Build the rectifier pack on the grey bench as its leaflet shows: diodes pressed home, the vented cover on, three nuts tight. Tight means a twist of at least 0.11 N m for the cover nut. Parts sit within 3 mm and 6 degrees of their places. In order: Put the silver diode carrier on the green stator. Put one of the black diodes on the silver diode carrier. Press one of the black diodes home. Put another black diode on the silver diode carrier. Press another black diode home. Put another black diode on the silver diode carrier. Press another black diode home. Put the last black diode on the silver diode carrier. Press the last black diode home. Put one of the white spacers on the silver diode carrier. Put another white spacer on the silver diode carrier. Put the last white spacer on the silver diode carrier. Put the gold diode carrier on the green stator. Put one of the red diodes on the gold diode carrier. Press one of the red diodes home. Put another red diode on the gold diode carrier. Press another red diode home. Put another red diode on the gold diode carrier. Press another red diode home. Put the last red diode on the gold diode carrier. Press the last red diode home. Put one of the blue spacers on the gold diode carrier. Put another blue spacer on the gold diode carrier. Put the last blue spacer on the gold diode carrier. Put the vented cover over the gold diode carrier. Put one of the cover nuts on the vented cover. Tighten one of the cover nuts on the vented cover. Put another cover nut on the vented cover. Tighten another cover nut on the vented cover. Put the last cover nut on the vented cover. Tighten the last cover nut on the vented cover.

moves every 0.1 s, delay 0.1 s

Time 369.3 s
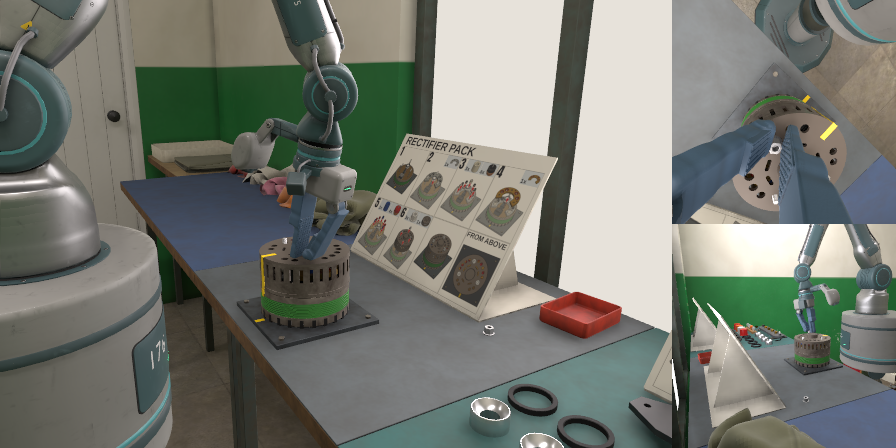C516 R487568447483597514424478561011e457421420

R497499502500518501500
R498499502500518501500
R498499502500518500500
R498499502500518500500
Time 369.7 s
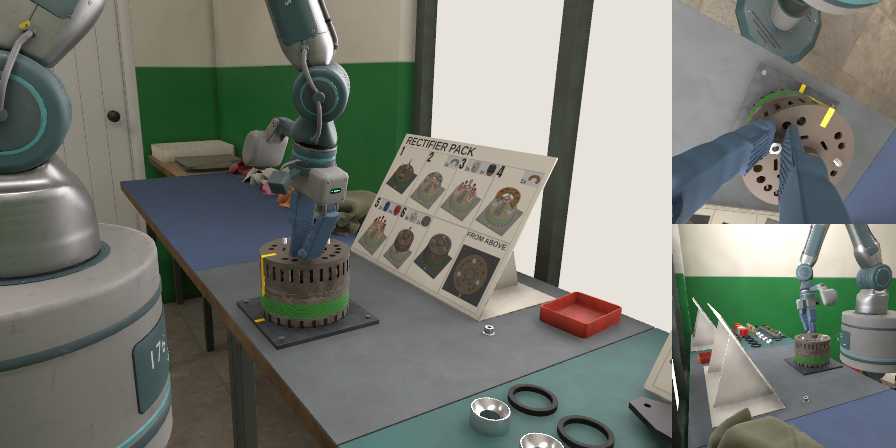C516 R487568448487597519444477579011e456421419

R498499502500515500500
R498499502500511500500
R498499501500506500500
hold
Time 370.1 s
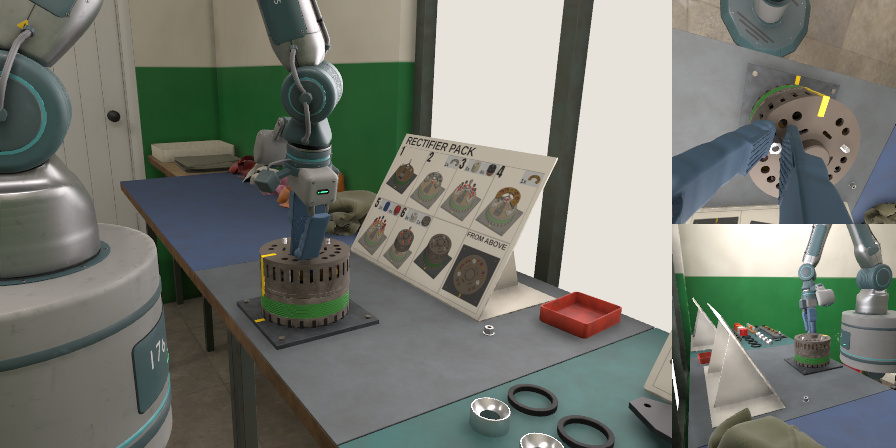C516 R487568448492597521461478589011e454420419

hold
R499499500
hold
hold
hold
R499499500500500500500
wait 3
R499499500500500500514
R499499500500500500506
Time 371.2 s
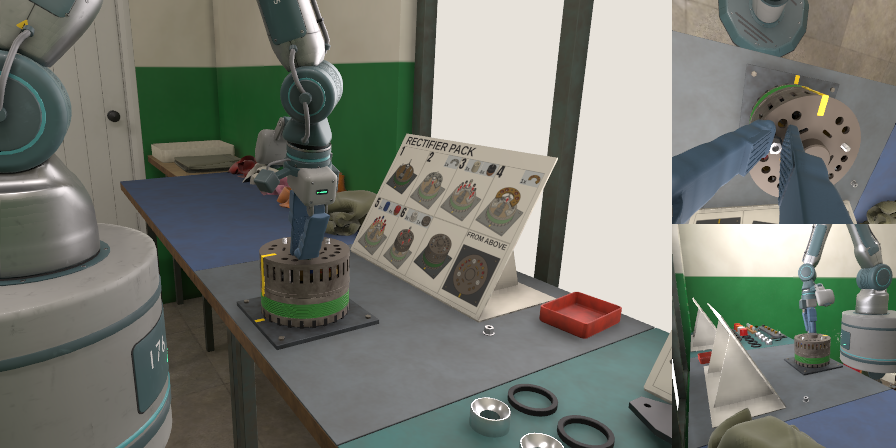C516 R487568448491597521462478590011e454420419

hold
hold
R499499499
hold
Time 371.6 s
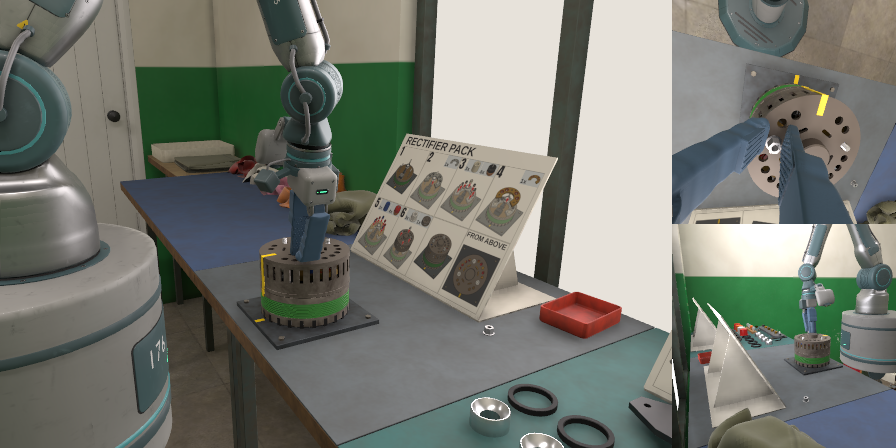C516 R487568449491597521462478590017e454420419

hold
R498499500
R497499501500499501500
hold
R499499500500499500500
R499499499500495500500
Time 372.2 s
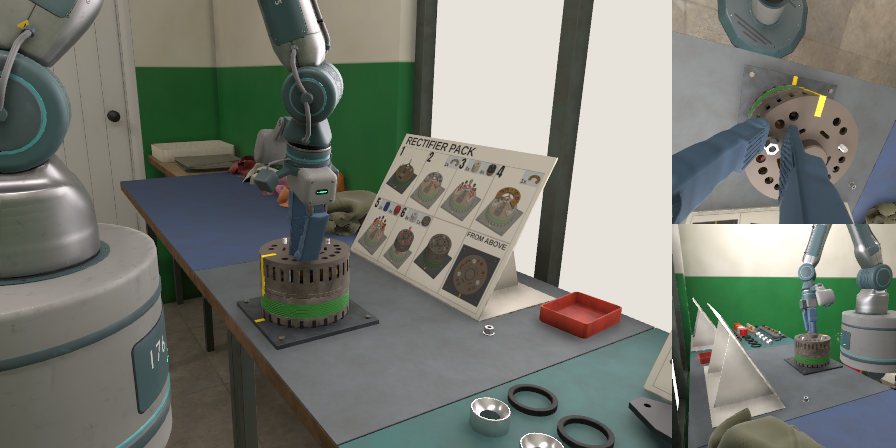C516 R486568449490597521461477589017e454420419

R499499499500491500500
R499499498500486500500
R498498497501483500500
R498498496501482500500
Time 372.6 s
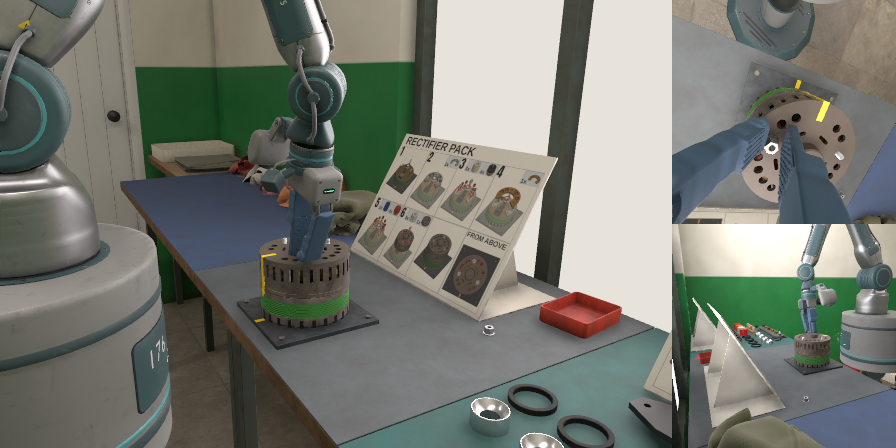C516 R486568449487597519447477582017e455420420

R499499496500482500500
R500500497500481500500
R500499497500481500500
R499499497500482499500
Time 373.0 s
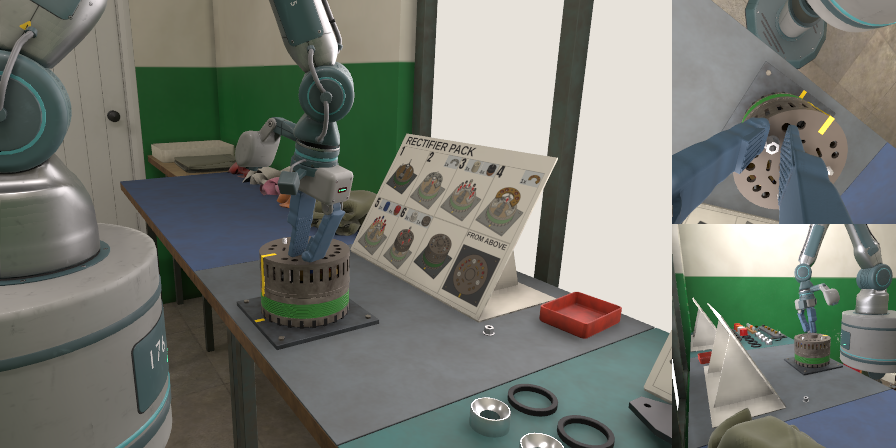C516 R486568448482597515427477564017e457421420

R499499497500482499500
R499499497500482500500
R500499497500481500500
R500499497500481500500
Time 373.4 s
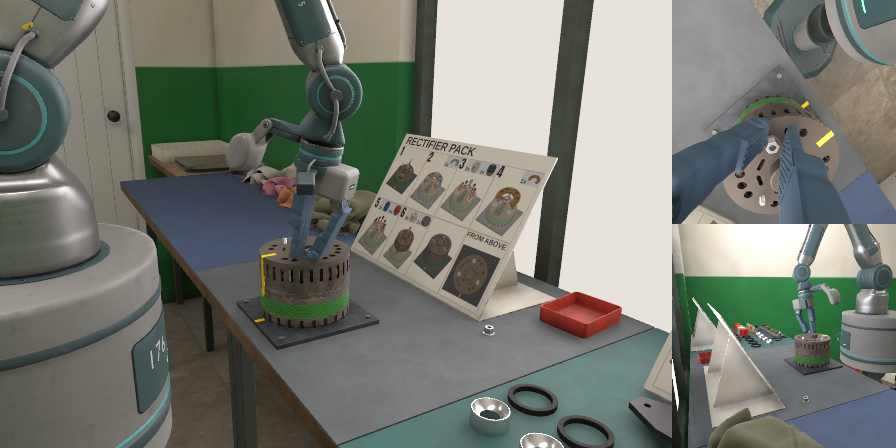C516 R486568447479597510412477542017e457422421

R500499497500482500500
R500499497500482500500
R500499497500482500500
R501499497500482500500
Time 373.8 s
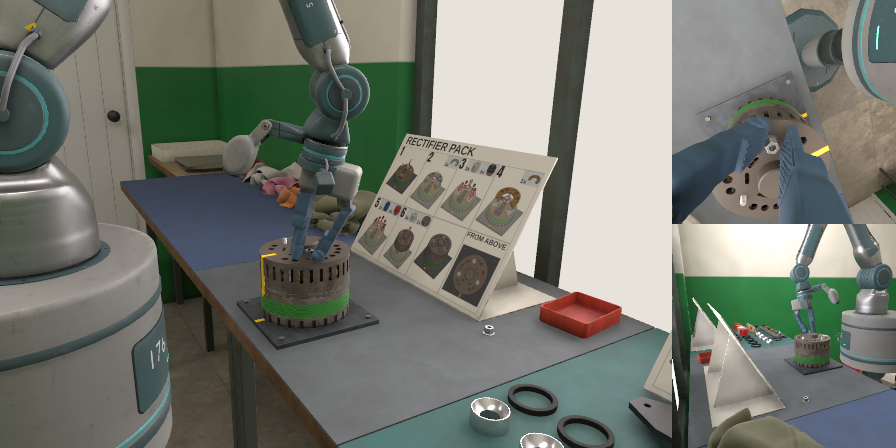C516 R487568446477597504404477516017e458423422

R501499498499482500500
R501498498499481500500
R501499498500481499500
R501499497500482499500
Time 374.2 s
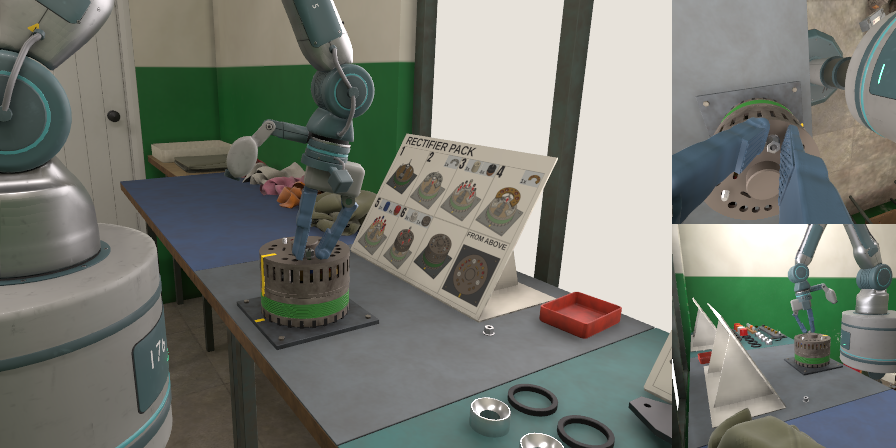C516 R488568445477597497403477489017e459424424

R501499498500482500500
R501499498500482500500
R501499498500482500500
R501499498500482500500
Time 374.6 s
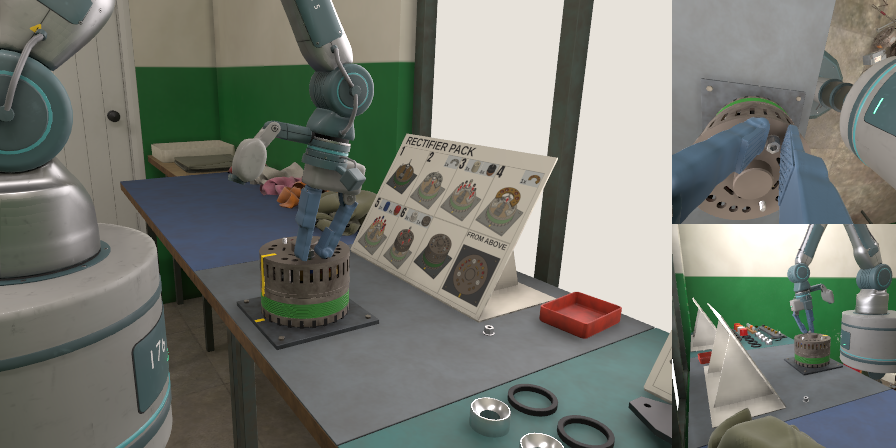C516 R488568445479597492410477463017e459424426

R502499499500482500500
R502499499500481500500
R501499499500481499500
R501499499500482499500
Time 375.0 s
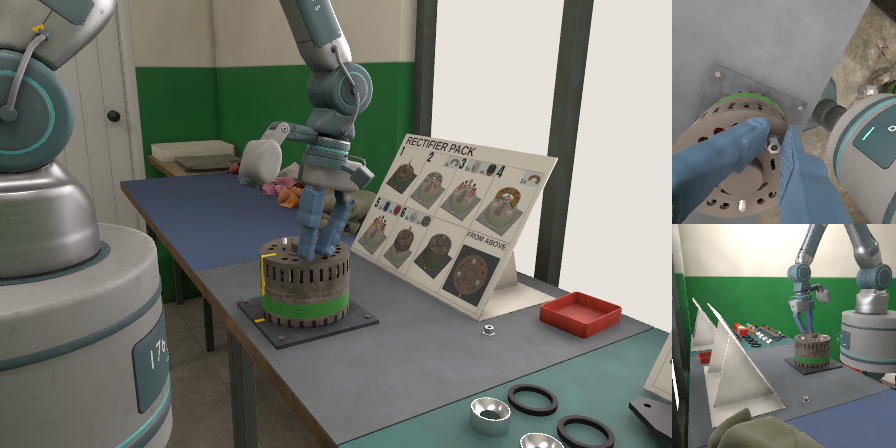C516 R489568444481597486424477439017e458424428

R501499499500483500500
R501499499500485500500
R501499499500489500500
hold
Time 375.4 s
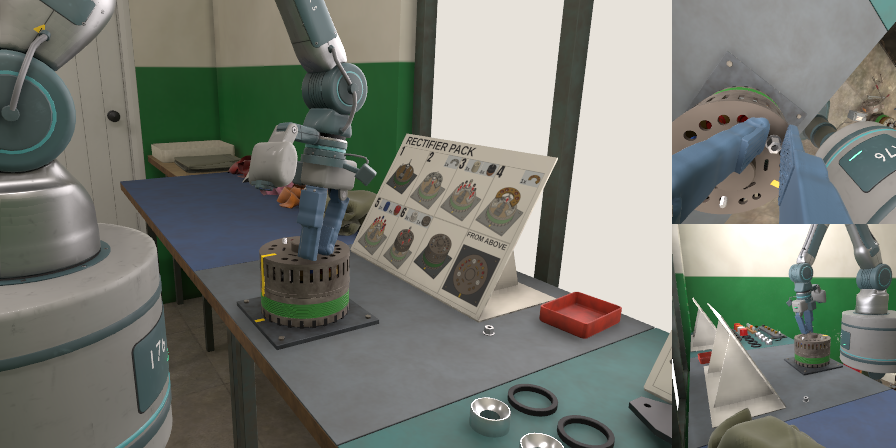C516 R490569445486597482440477423017e457424429

hold
hold
R499499499500500499500
R500499499500500499492
hold
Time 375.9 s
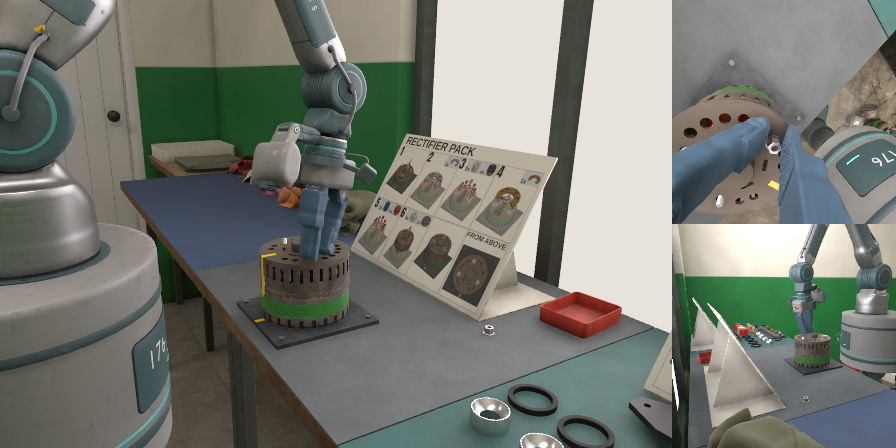C516 R490569444486597482442477422017e457424430

hold
hold
R499498499500500500496
hold
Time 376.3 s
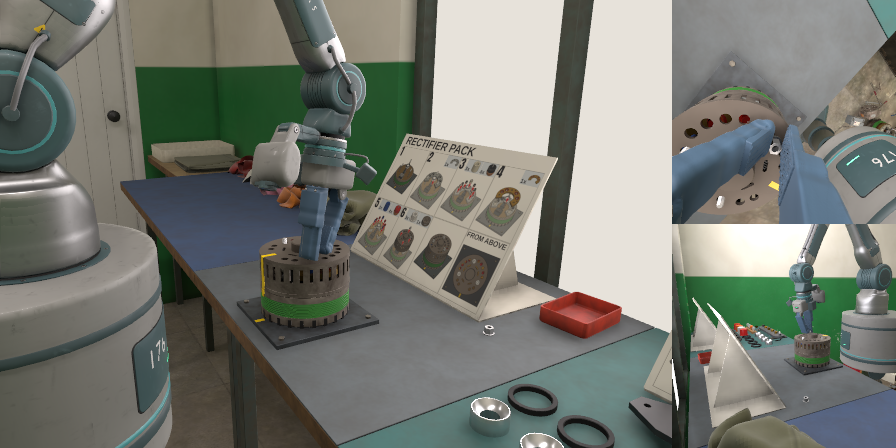C516 R490569445486597482442477422012e457424430

hold
R499499499500504499500
R498499499500509499500
R498499499501513500500
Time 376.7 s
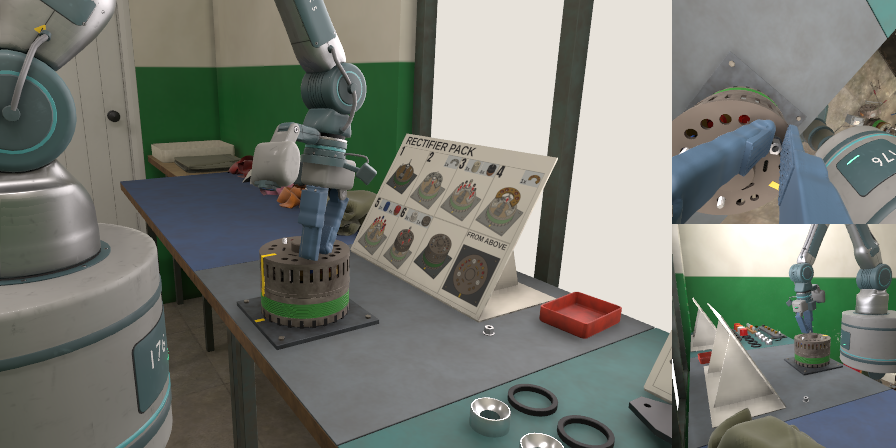C516 R490569445486597482440477423011e457425430

R497499499501517500500
R497498499500518500500
R497498499500518500500
R497498500500519500500
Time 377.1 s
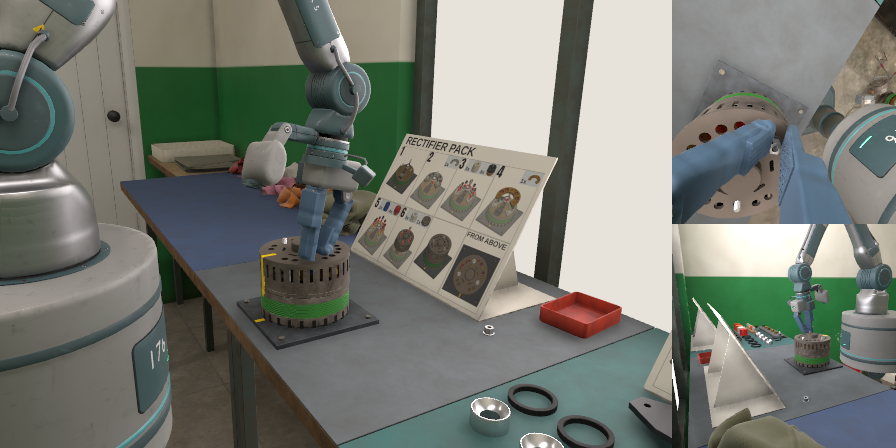C516 R490569445482597486424477439011e458425428

R497498500500519499500
R497498500500518499500
R497498500501518500500
R497498500501519500500
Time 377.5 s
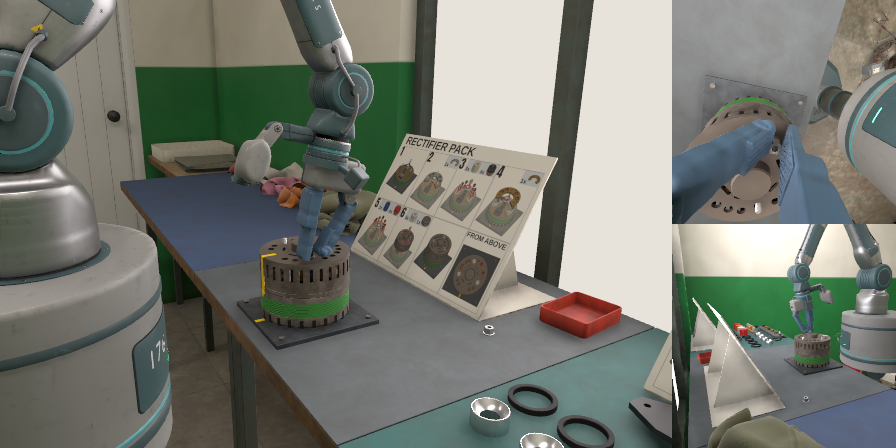C516 R489569445480597490412477459011e459424427

R497498500500519500500
R497498501500518500500
R497498501500518500500
R497498501500518500500
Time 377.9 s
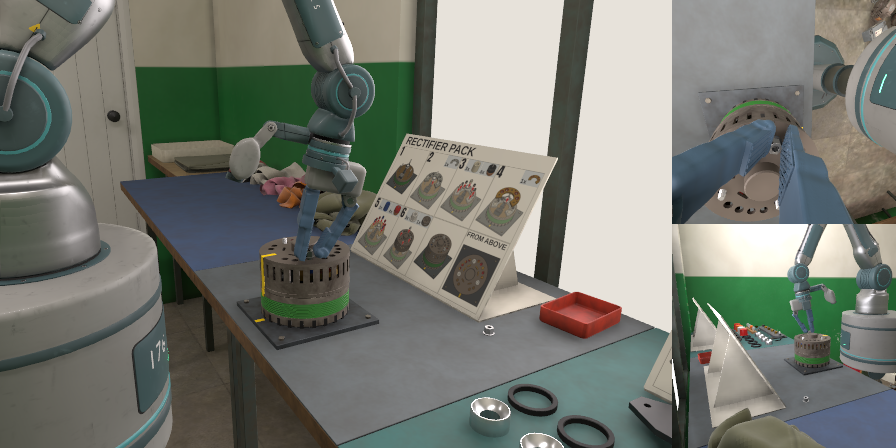C516 R488569445478597497403477488011e459424425

R497499501500518500500
R497499501501518500500
R497499501501519500500
R497499501500519500500
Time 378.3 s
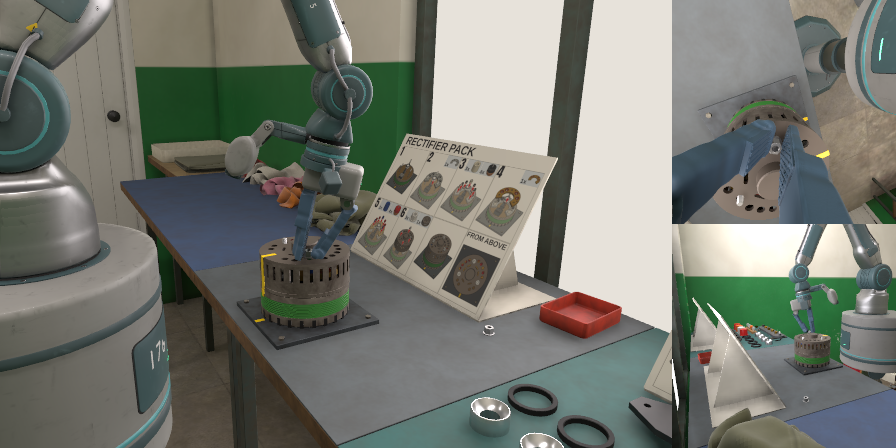C516 R487569446478597504404477515011e459423423

R497498502500518500500
R498499502500518500500
R498499502500518500500
R498499502500518500500
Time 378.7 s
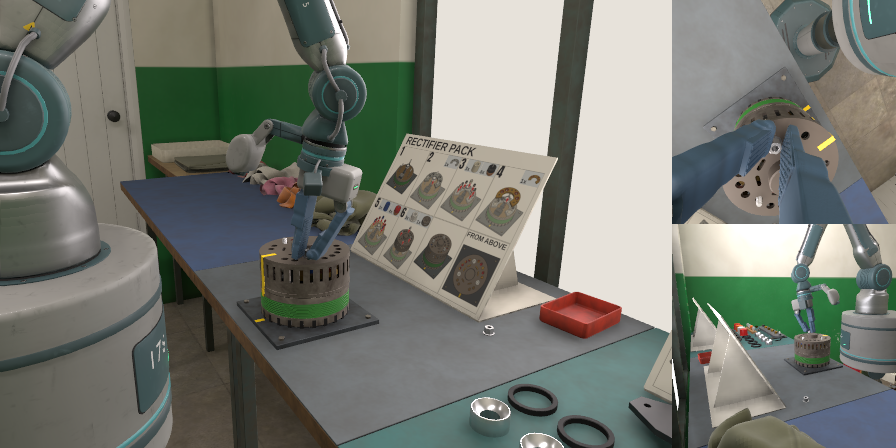C516 R487569446480597510412477541011e458422421

R498499502500518500500
R498499502500518500500
R498499502500519500500
R498499502500519500500
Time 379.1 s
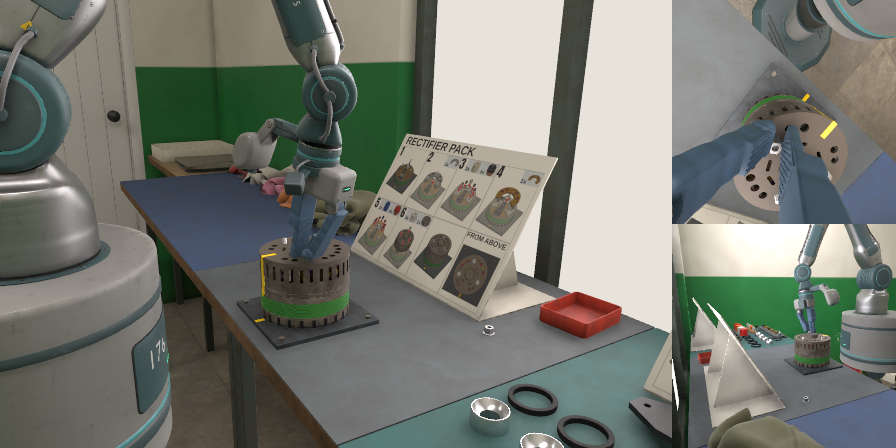C516 R487569447483597515426477563011e457421420

R498499502500518500500
R498499503500518500500
R498499503501518500500
R498499502501515500500
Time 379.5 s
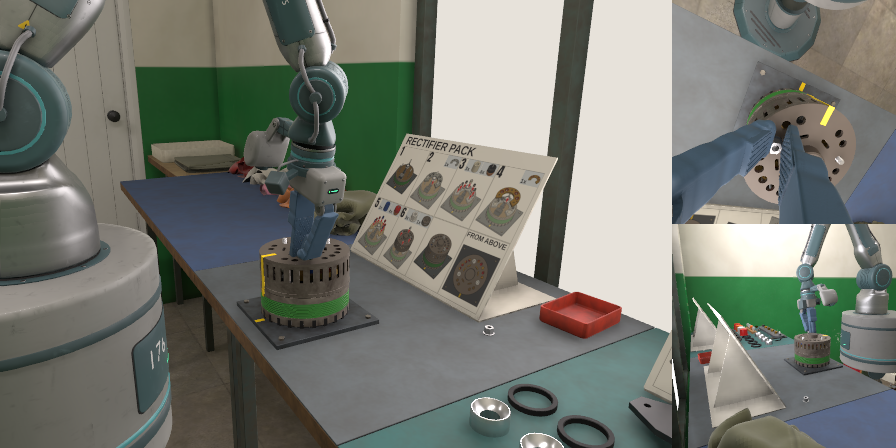C516 R487569448488597519447478582011e455420419

R498499502500510501500
R498499501500505501500
hold
hold
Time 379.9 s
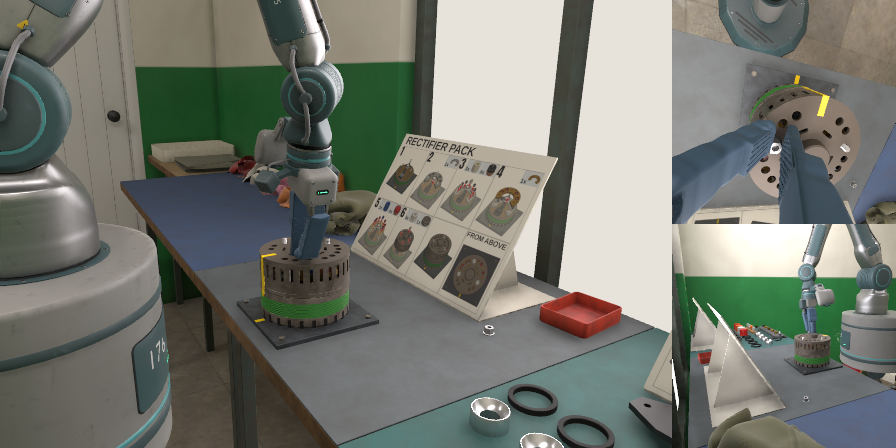C516 R487568448491597521461477589011e454420419

R499499500500500500500
hold
hold
hold
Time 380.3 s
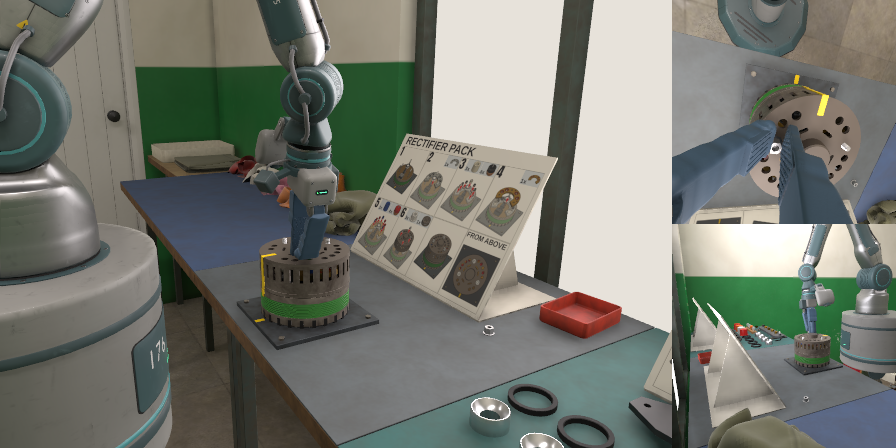C516 R487568448491597521462477590010e454420419

R499499500500500500500
hold
hold
hold
R499499500500500500506
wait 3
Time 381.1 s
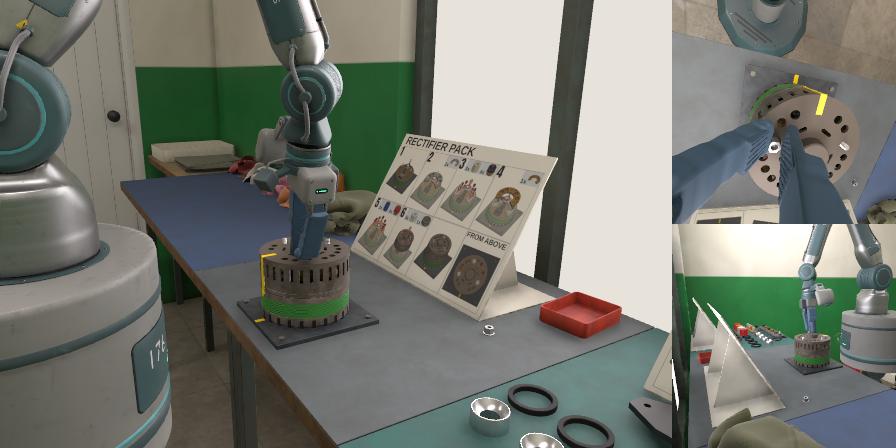C516 R487568449492597521462478590016e454420419

hold
hold
R498498500500499500500
R498499501
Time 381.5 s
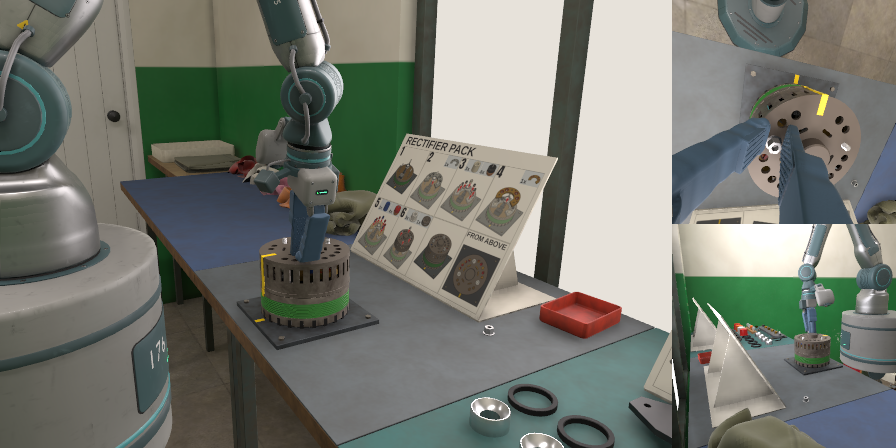C516 R487569449491597521462477590016e454420419

R498499501
R498499500500497500500
R499499499501493500500
R499499498501488500500
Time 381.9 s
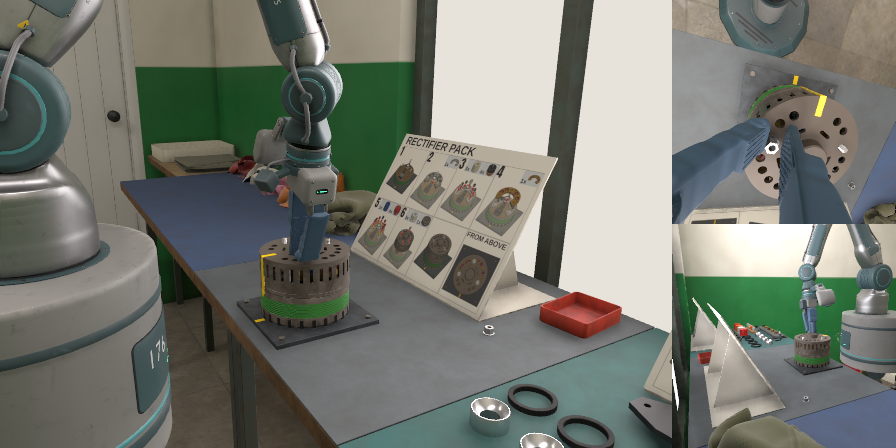C516 R486568449490597520459477588016e454420419

R499498497500484500500
R499498497499482500500
R499499497500482500500
R498499497500482500500
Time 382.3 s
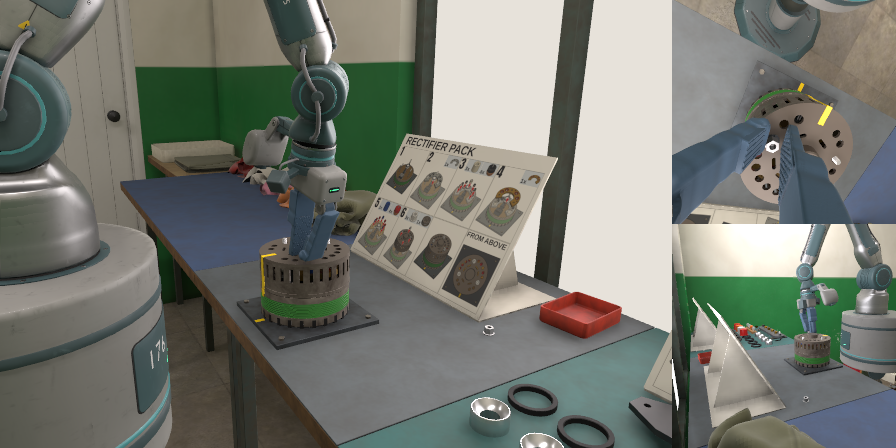C516 R486568448486597518439477576016e455421420

R499499496500481500500
R499499497500481500500
R500499497500482500500
R500499497500482500500
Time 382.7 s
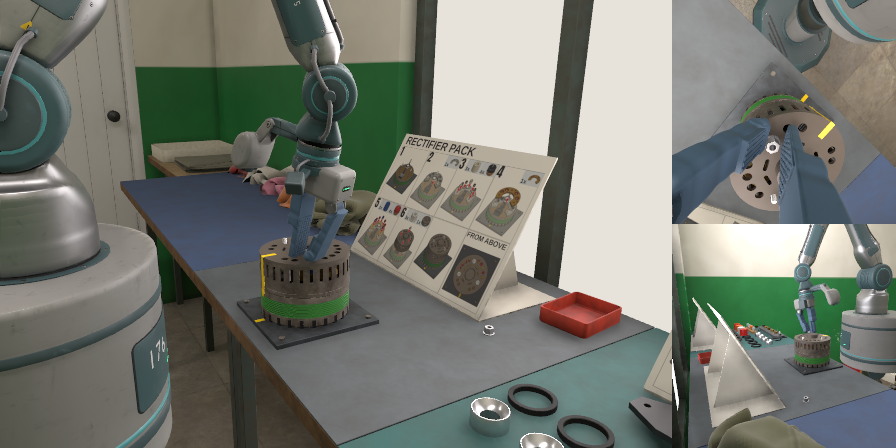C516 R486568447481597514420477556016e457422420

R500499497500482500500
R499499497499482500500
R500499497499481500500
R501499497500481500500
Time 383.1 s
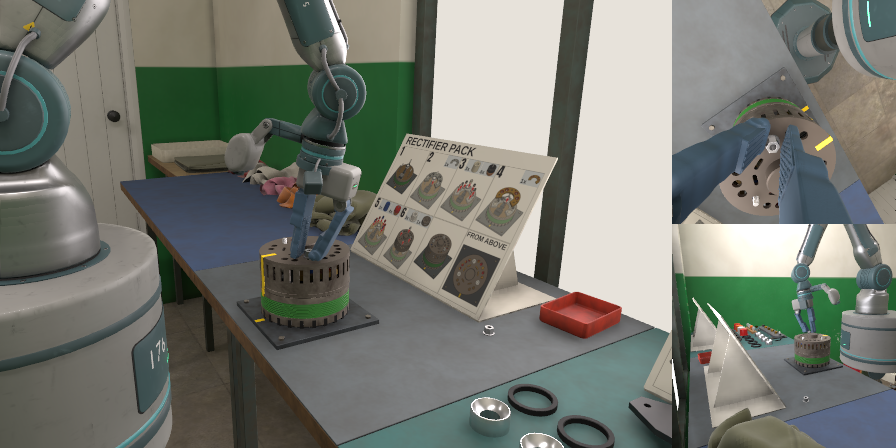C516 R487568446478597507408477533016e458422422

R500499497500482500500
R500498497500482499500
R500498498500482499500
R501499498500482500500
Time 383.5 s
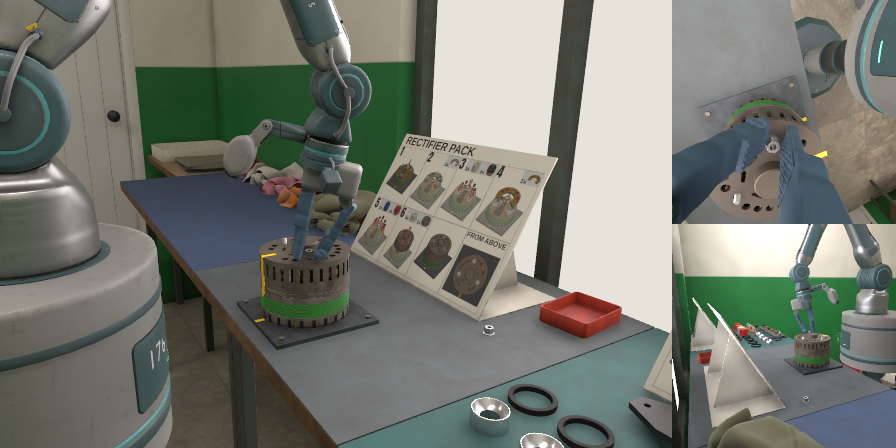C516 R487568445478597502403478506016e458423423

R501500498500482500500
R501499497500481500500
R501499497500481500500
R501499498500482500500
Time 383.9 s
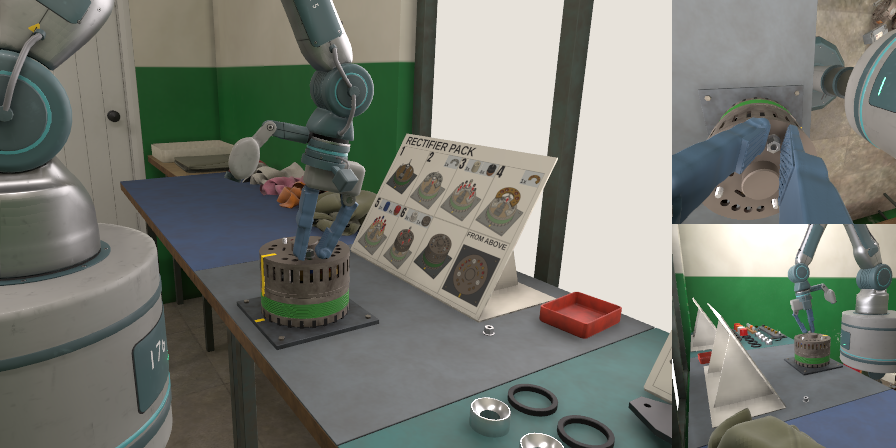C516 R488568445478597495405477479016e459424425

R501499498500482500500
R501499498500482499500
R502499498500482499500
R501499499499482500500
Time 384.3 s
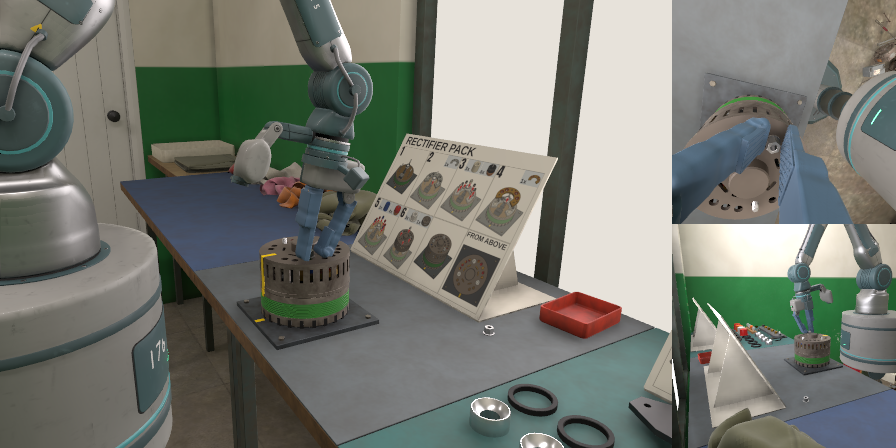C516 R489568444480598490414478454016e458424427

R501499499499481500500
R501499499500481500500
R501499499500482500500
R501499499500484499500
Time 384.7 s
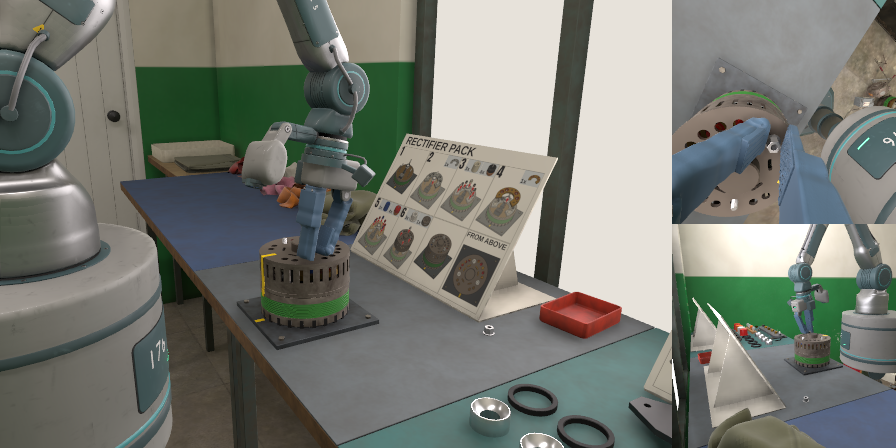C516 R490568444483597484430477432016e458424429

R501499499500487499500
R501499499500492500500
R500499499
hold
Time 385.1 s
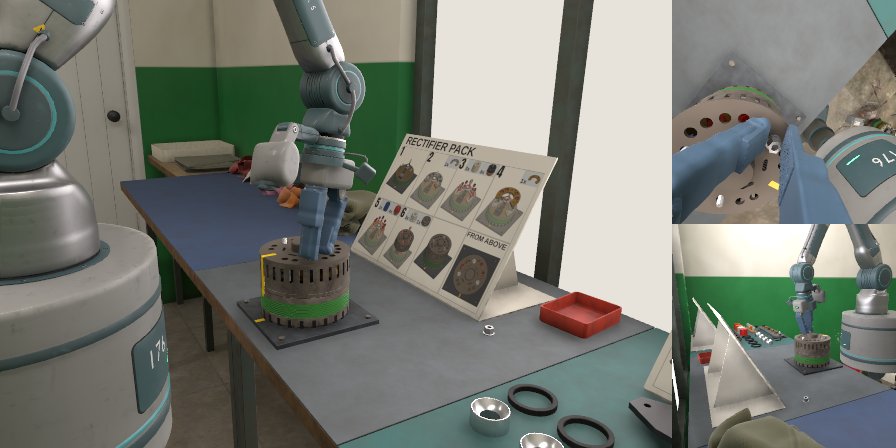C516 R490569445487597482442477422016e457424430

hold
hold
R500499500500500500492
hold
hold
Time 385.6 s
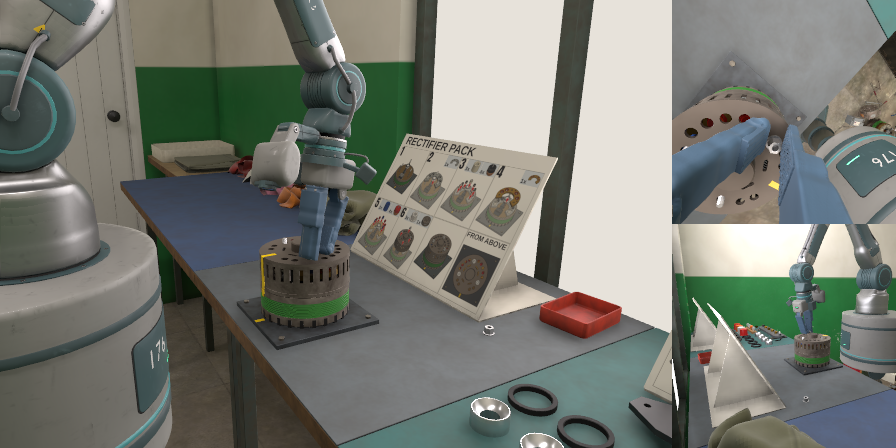C516 R490568445486597481442477422016e457424430

hold
hold
hold
R499499499501501499497
R499499499501504499500
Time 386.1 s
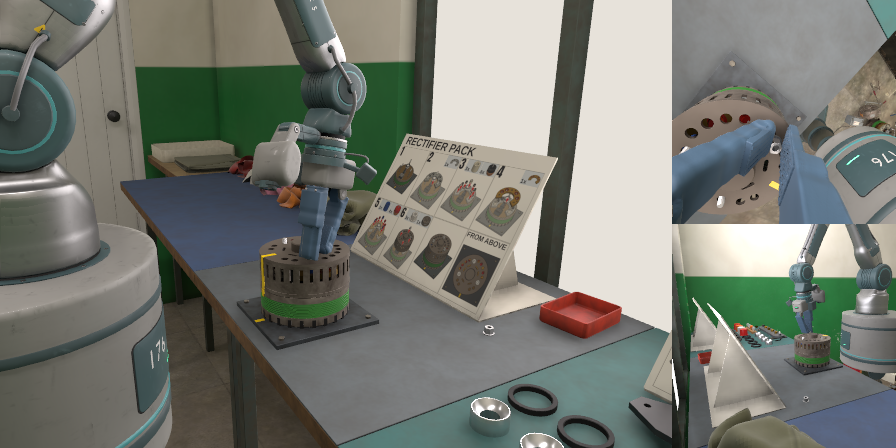C516 R490569445486597481442477422011e457425430

R498499499500508500500
R497499499500513500500
R497499499500517500500
R497499499500519500500
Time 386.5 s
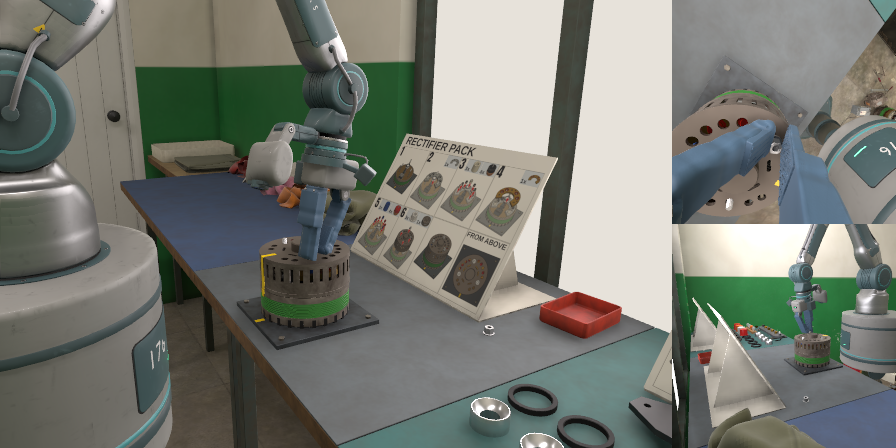C516 R490569445484597484431478431011e457424429

R496499499500519500500
R496499499500519500500
R496499499500518500500
R496498500500518500500
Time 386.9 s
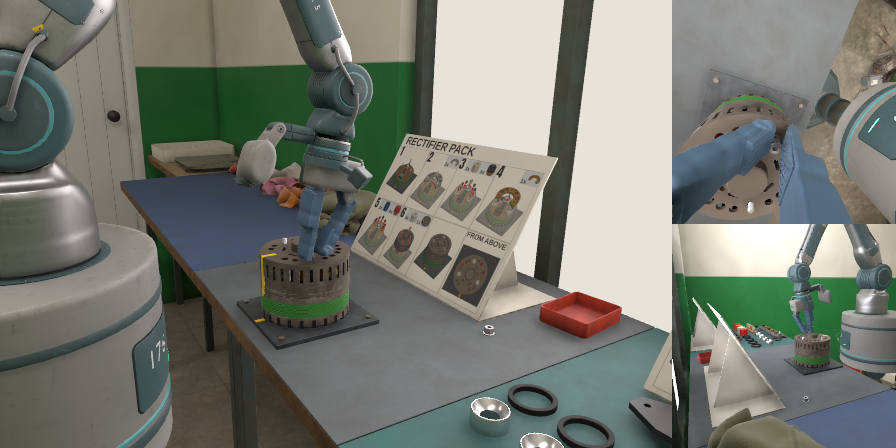C516 R489569445480597489415478453011e458424428

R496498500500519500500
R496498500500519500500
R496499500501518500500
R496499500501518500500
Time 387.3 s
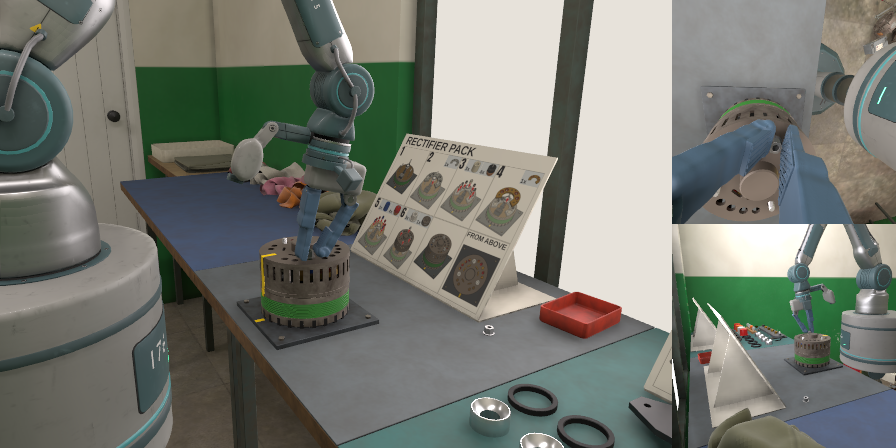C516 R488568445479598495405478479011e459424426

R496499500500518501500
R496498501500518501500
R496498501500519500500
R497498501500519500500
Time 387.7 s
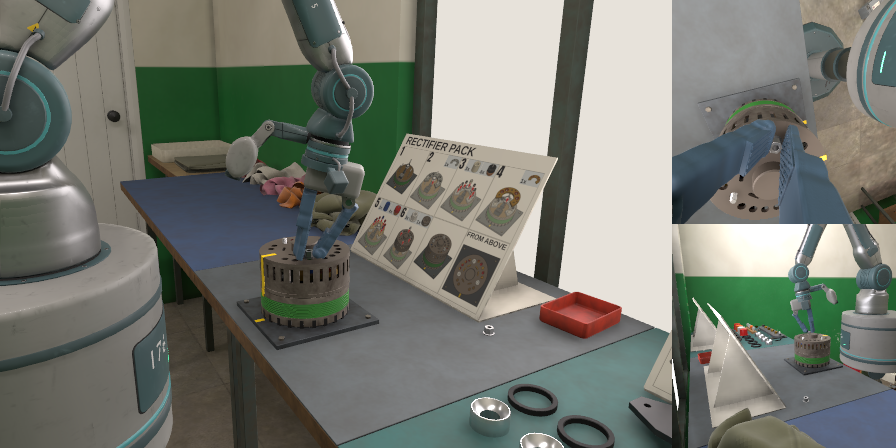C516 R488568445478597502403478505011e459423424

R497498501500518500500
R497498501500518500500
R497498501500518500500
R497499501500518501500
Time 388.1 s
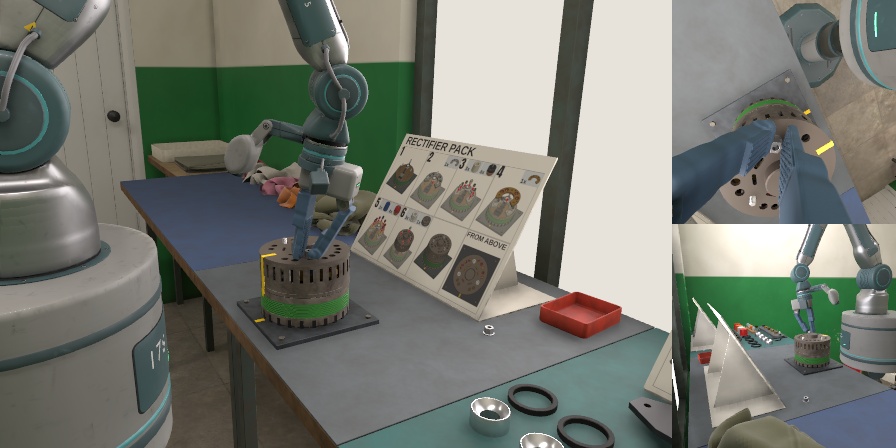C516 R487568446479598507408478532011e458423422

R497499501501518501500
R497499501501518500500
R497499501500519500500
R497499502500519500500
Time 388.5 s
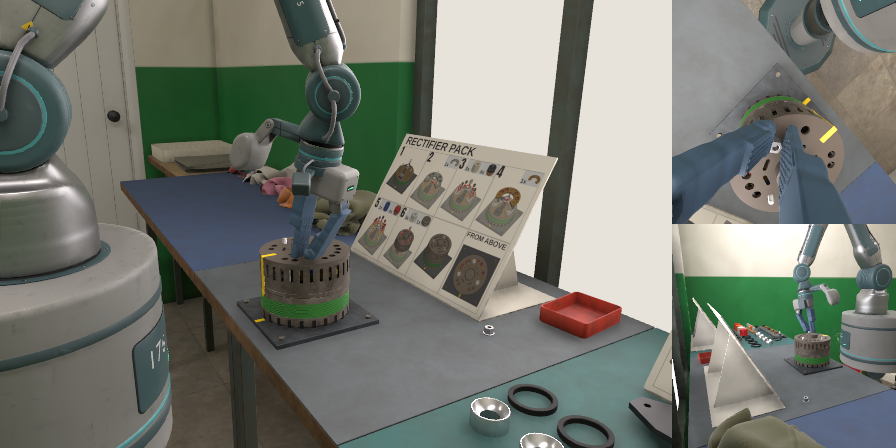C516 R487568447482597514420477555011e457422420

R498499502500518500500
R498499502500518501500
R498499502500518501500
R498499502500518500500
